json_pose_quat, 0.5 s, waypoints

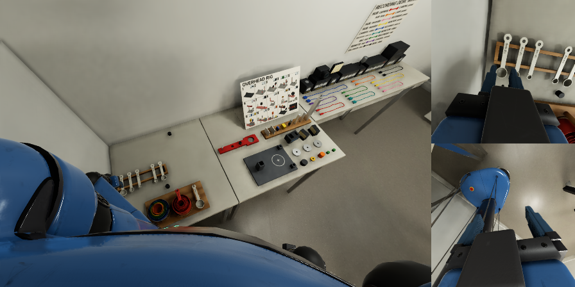R 123 -215 174, 0 0 -100, 0 -100 0, 94. L 268 551 83, 22 15 -96, 56 -83 0, 30. Base. Head 12 58. Camera 98 15 927, 52 11 -85, 21 -98 0
{"right": {"position": [0.123, -0.215, 0.174], "rotation": [0.000, 1.000, 0.000, 0.000], "gripper": 0.094}, "left": {"position": [0.268, 0.551, 0.083], "rotation": [0.041, -0.947, -0.293, -0.128], "gripper": 0.030}, "base": [0.000, 0.000, 0.000], "head": [0.209, 1.011]}

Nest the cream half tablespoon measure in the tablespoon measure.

{"left": {"position": [0.303, 0.575, 0.056], "rotation": [0.065, -0.941, -0.293, -0.155]}}
